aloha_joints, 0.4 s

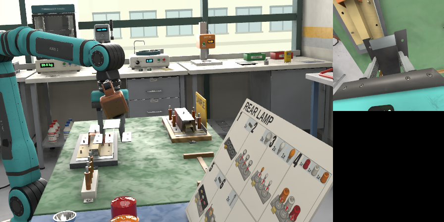R joints 23 -15 113 0 82 52, 465 -172 120, 0 -1 -100, 97 26 0, 55. Camera 869 -1365 442, -18 96 -21, 98 18 -4
[0.398, -0.267, 1.975, -0.007, 1.428, 0.913, 0.50]

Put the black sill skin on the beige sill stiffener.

[0.340, -0.366, 2.049, -0.004, 1.461, 0.939, 0.40]
